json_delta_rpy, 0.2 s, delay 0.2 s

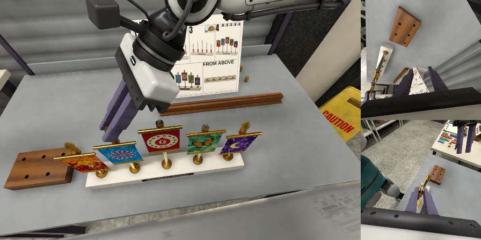R 331 93 270, -17 62 -77, 96 27 0, 17. L 462 411 263, 42 -53 -74, 78 62 0, 51. Base. Head -10 55. Camera 141 -12 547, 56 -10 -82, -17 -99 0

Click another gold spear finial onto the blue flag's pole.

{"right": {"position": {"x": 0.9, "y": 0.3, "z": -0.5}, "grip": 0.01}}
